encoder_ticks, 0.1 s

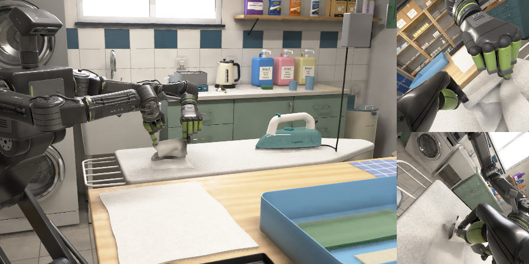R joints 85 6 -80 64 121 -70 -80, 487 123 87, 12 26 -96, -60 79 14, 0, tips 15 39 125, 18 52 126, 7 45 63, -10 43 56, -22 42 51. L joints 75 48 -67 83 103 -55 -31, 584 181 83, 11 -20 -97, -54 81 -23, 0, tips 7 -53 120, 20 -33 118, 7 -46 62, -10 -43 56, -22 -42 51. Torso joints 379. Camera 1248 -1046 462, -44 87 -24, 89 45 1
3019,2119,1140,2771,3422,1252,1138,0,15,39,125,18,52,126,7,45,63,-10,43,56,-22,42,51,2901,2599,1280,2987,3222,1419,1697,0,7,-53,120,20,-33,118,7,-46,62,-10,-43,56,-22,-42,51,379

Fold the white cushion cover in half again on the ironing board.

3037,2088,1132,2796,3412,1279,1193,0,17,55,120,19,36,120,7,45,63,-10,44,56,-21,41,51,2899,2667,1297,3033,3250,1394,1687,0,17,-63,116,21,-30,116,7,-44,63,-10,-43,56,-21,-42,51,380
